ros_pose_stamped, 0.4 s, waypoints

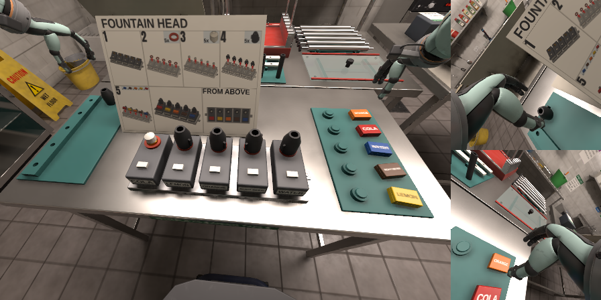R 678 -370 116, 0 0 -100, 96 -27 0, 59, tips 13 3 105, 18 75 105, 4 75 105. L 666 456 175, -1 -2 -100, -96 29 0, 63, tips 13 -2 104, 18 -77 105, 3 -77 105. Base. Head 5 37. Camera 227 8 404, 59 7 -81, 9 -100 -3
right_pose: {position: {x: 0.6783, y: -0.3702, z: 0.1159}, orientation: {x: 0.795, y: 0.606, z: -0.001, w: 0.002}}
right_gripper: {position: 0.0592}
right_thumb: {thumb_x: 0.0127, thumb_y: 0.0033, thumb_z: 0.1048}
right_index: {index_x: 0.0181, index_y: 0.0751, index_z: 0.1055}
right_middle: {middle_x: 0.0038, middle_y: 0.0750, middle_z: 0.1053}
left_pose: {position: {x: 0.6661, y: 0.4555, z: 0.1748}, orientation: {x: 0.594, y: -0.804, z: 0.005, w: 0.009}}
left_gripper: {position: 0.0630}
left_thumb: {thumb_x: 0.0131, thumb_y: -0.0016, thumb_z: 0.1044}
left_index: {index_x: 0.0176, index_y: -0.0773, index_z: 0.1053}
left_middle: {middle_x: 0.0033, middle_y: -0.0771, middle_z: 0.1050}
base: {forward: 0.0000, left: 0.0000, turn_left: 0.000}
head: {pan: 0.090, tilt: 0.648}

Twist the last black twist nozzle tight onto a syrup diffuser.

right_pose: {position: {x: 0.6783, y: -0.3701, z: 0.1159}, orientation: {x: 0.795, y: 0.606, z: -0.001, w: 0.001}}
right_gripper: {position: 0.0593}
right_thumb: {thumb_x: 0.0128, thumb_y: 0.0030, thumb_z: 0.1047}
right_index: {index_x: 0.0180, index_y: 0.0753, index_z: 0.1055}
right_middle: {middle_x: 0.0038, middle_y: 0.0749, middle_z: 0.1053}
left_pose: {position: {x: 0.7050, y: 0.4733, z: 0.1050}, orientation: {x: 0.668, y: -0.744, z: 0.001, w: -0.003}}
left_gripper: {position: 0.0629}
left_thumb: {thumb_x: 0.0130, thumb_y: -0.0018, thumb_z: 0.1044}
left_index: {index_x: 0.0171, index_y: -0.0769, index_z: 0.1053}
left_middle: {middle_x: 0.0028, middle_y: -0.0770, middle_z: 0.1049}
base: {forward: 0.0001, left: -0.0002, turn_left: 0.000}
